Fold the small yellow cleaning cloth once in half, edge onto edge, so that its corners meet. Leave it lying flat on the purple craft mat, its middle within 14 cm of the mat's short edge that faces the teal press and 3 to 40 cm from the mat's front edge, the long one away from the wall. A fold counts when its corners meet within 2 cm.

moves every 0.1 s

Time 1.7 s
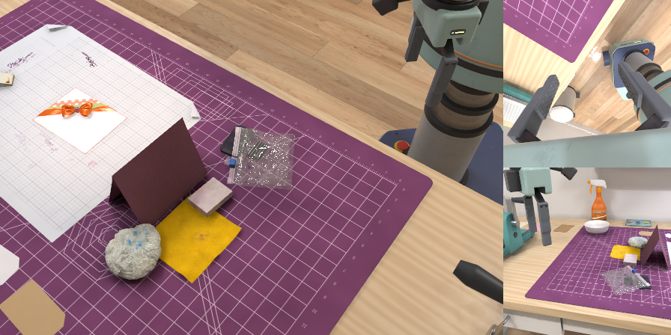C552 R556626388500600500487500599080e591488429

hold
R493500496500499500500
R483500490499497501495
R469501482499494502500
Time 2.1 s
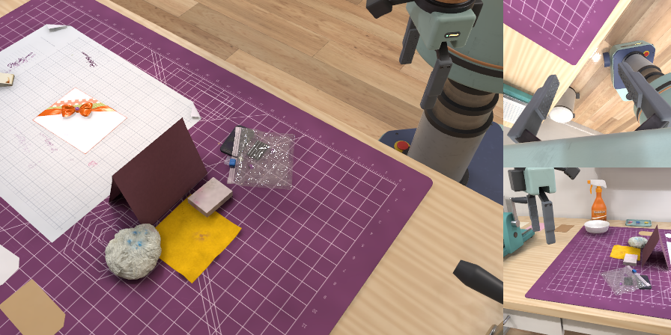C552 R554626387500600500486500599080e590489429

R457502475499491502488
R450505471499489503500
R446507469498488503490
R446510469498487503500
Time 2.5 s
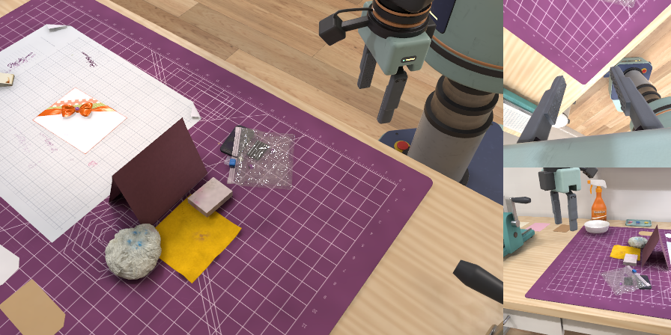C552 R536628376497600498472501596058e582495423

R445511468498487503488
R446515468498487503500
R447517468498487504489
R448520470498486504500
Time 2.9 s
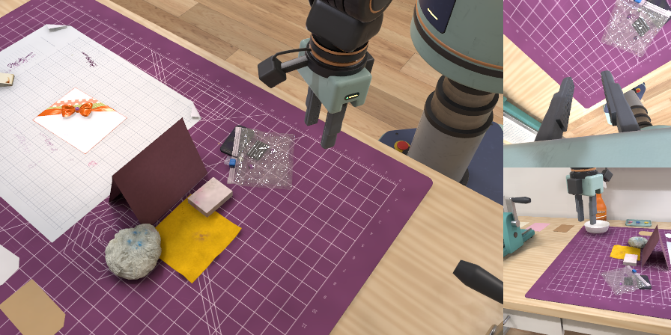C552 R517633365494600495457501590034e570507418

R448522470497486504492
R450526470497485504500
R451529471497485504500
R454534472497483505500
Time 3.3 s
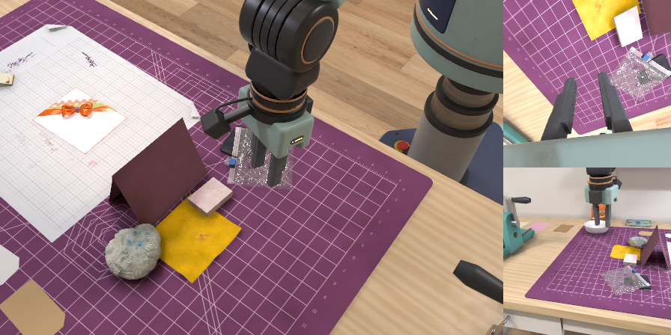C552 R501641355491599492444502583026e558522414

R456538473497482505500
R461543477497481505500
R467546480497481505497
R477545485497485504497
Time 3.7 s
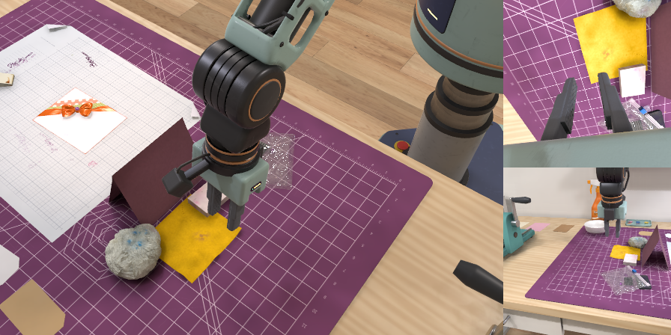C552 R487655347489598487427501568026e548543411

R486540490498491503500
R494529495
R499515498499499501500
R500505499
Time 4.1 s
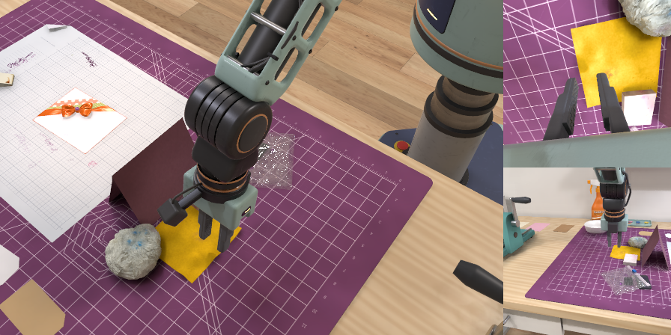C552 R483667344487598484421500562023e545554411

hold
hold
R500500500
R501499500
hold
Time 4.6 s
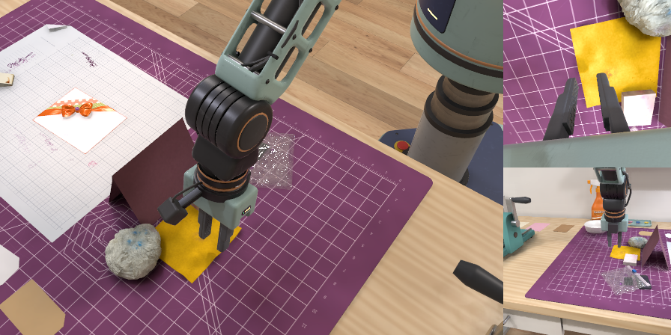C552 R483667344487598484421500562023e544554411

R501499499
hold
R500499501
hold
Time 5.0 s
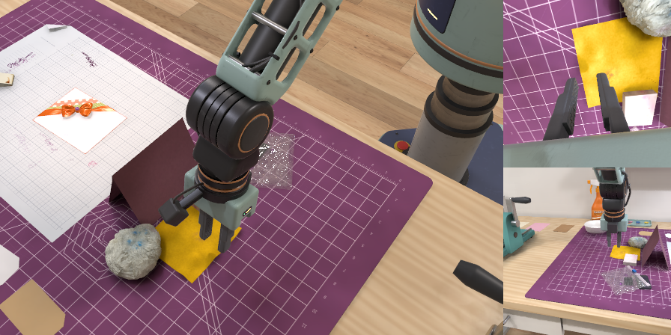C552 R483667344487598484421500562023e545554411

R499501501
R499503499
R499505498
R499506498
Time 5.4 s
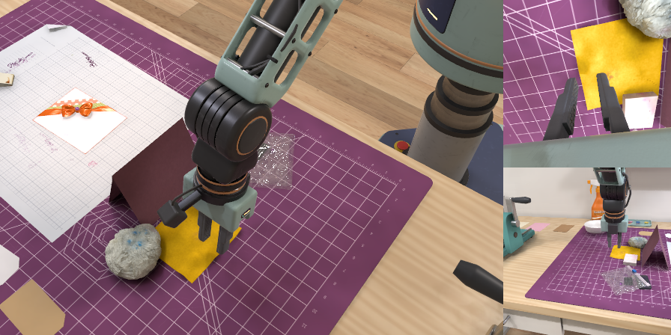C552 R483668344487598484421500562023e544555411

R500507498
R499507498
R499506499
R500504499
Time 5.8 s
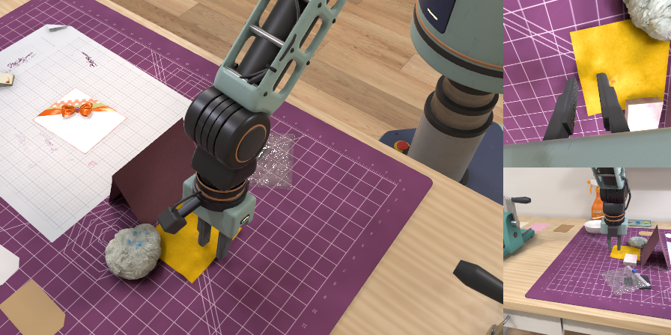C552 R482670343487598484421500562023e544558410

R500504500
R500504500
R500505500
R500505500
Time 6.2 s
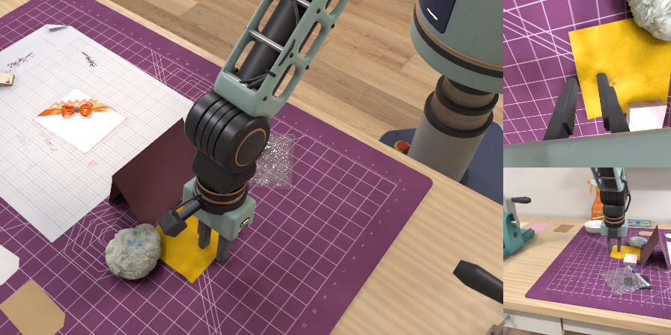C552 R482672343487598484421500562023e544560410

R500505500
R500499500
hold
hold
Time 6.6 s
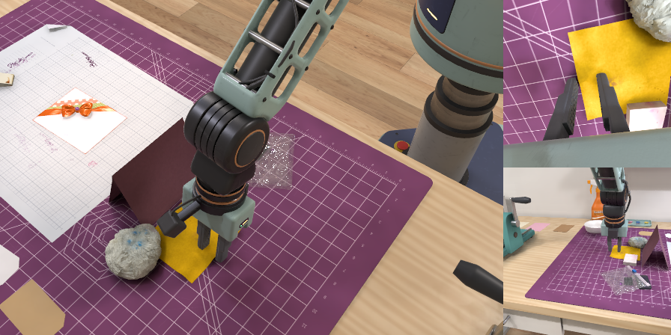C552 R482672343487598484422500562023e544560410

hold
R502500500
R501500500
R500500500
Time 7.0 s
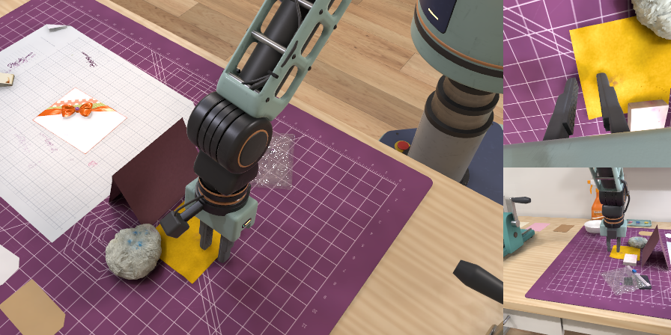C552 R483672343487598484421500562023e544560410

R499501501
R499502501500500500495
R498503501
R498504501500499500489
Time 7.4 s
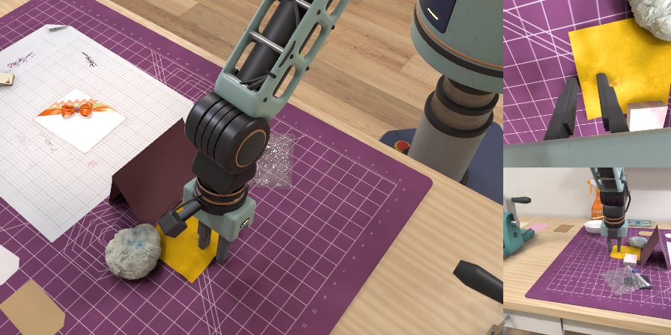C552 R482672343487598484421500562022e544561410

R498505502
R498506502500500500486
R498504501
R498503501500500500495
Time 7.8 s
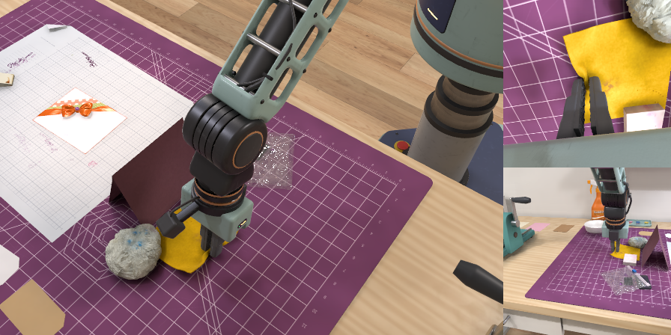C552 R481674344487598484421500562004e544562410

R497504502
R498503502
R498504502
hold
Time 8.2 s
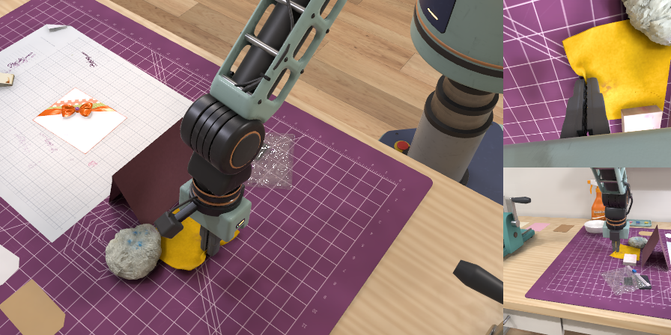C552 R481674344487598483421500561001e543563410

hold
hold
R498494502
R497485503
R494475504
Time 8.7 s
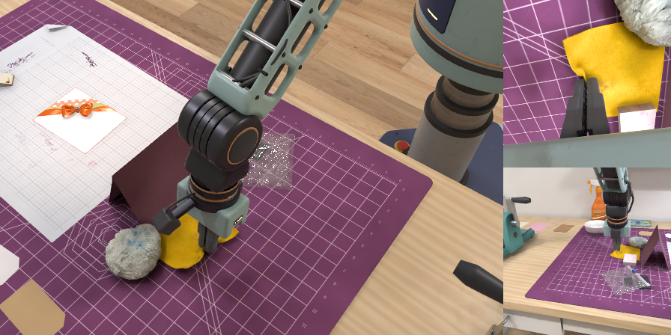C552 R480672344487598484421500561001e543561411

R493469506
R490469509
R488471511
R485472512
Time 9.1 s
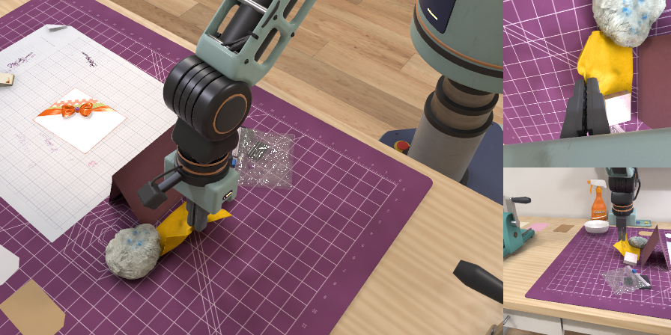C552 R477661347487598484421500561001e542554414

R484474513
R487473510
R494471505
R505472498
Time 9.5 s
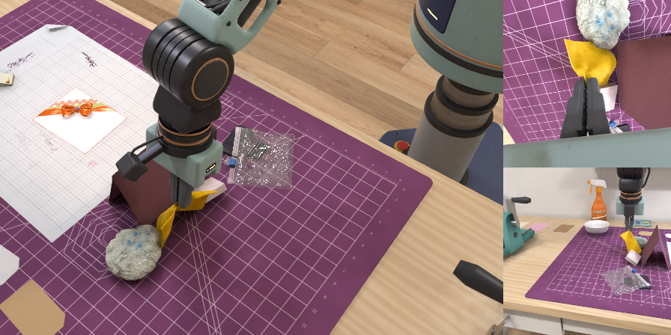C552 R473651350487598484421500561001e541548417

R517477493
R531488489
R542501488
R548515487
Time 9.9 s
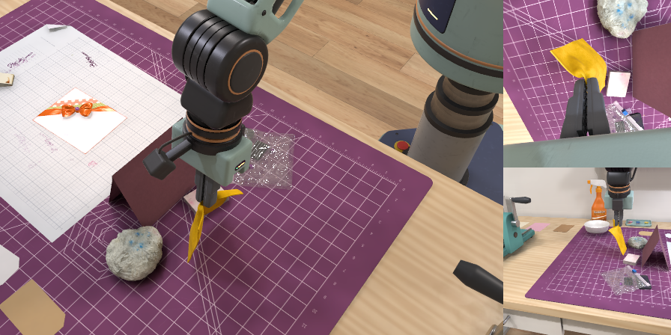C552 R483648347487598484421500561001e546540415

R547523485500499500500
R544528480
R541530476
R539530472
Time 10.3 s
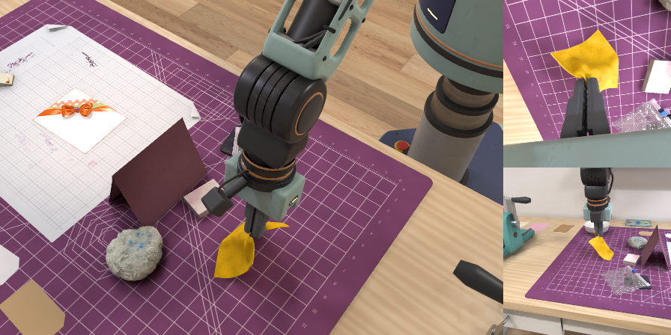C552 R499658340487598483421500561001e552540409

R539528471
R540524470
R539520470
R534515474
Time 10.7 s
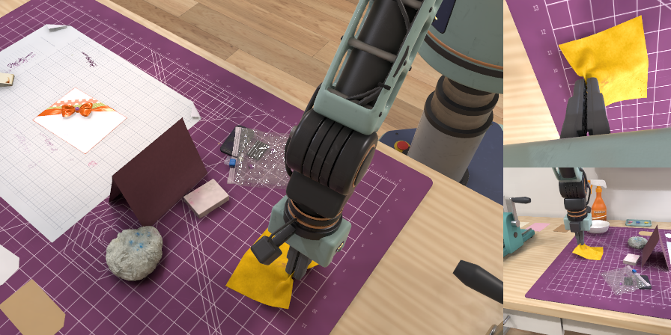C552 R512666329487598483421500561001e559546400

R526510480
R516505488
hold
hold
